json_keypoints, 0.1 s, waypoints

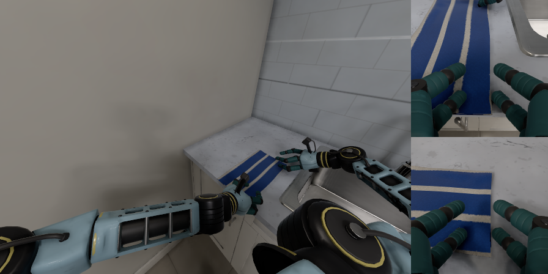R 245 -627 29, 84 6 -54, 7 -100 0, 30, tips 19 -23 131, 19 23 131, -19 23 131, -19 -23 131. L 241 -366 29, 0 -86 -51, -100 0 0, 30, tips 19 23 131, 19 -23 131, -19 -24 131, -19 23 131. Camera 119 -61 453, 64 -54 -55, -65 -76 0
{"right": {"points": [144.2, -634.2, 93.4, 243.3, -602.3, 28.7, 246.9, -652.3, 28.9], "thumb": [18.6, -23.4, 130.7], "index": [18.6, 22.9, 131.2], "middle": [-18.6, 22.8, 130.9], "ring": [-18.6, -23.3, 130.7]}, "left": {"points": [240.9, -262.5, 90.0, 216.3, -365.7, 28.6, 265.8, -365.7, 28.8], "thumb": [18.6, 22.9, 131.1], "index": [18.6, -22.8, 131.3], "middle": [-18.6, -23.6, 131.2], "ring": [-18.6, 22.7, 131.1]}}

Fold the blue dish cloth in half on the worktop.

{"right": {"points": [144.4, -633.9, 94.2, 243.4, -603.3, 29.1, 246.6, -650.9, 29.1], "thumb": [18.6, -21.4, 130.7], "index": [18.6, 20.4, 131.2], "middle": [-18.6, 20.5, 130.9], "ring": [-18.6, -21.3, 130.7]}, "left": {"points": [240.5, -262.9, 88.4, 217.7, -367.0, 28.4, 264.4, -366.7, 28.3], "thumb": [18.6, 20.4, 131.1], "index": [18.6, -19.8, 131.3], "middle": [-18.6, -21.2, 131.2], "ring": [-18.6, 20.1, 131.2]}}
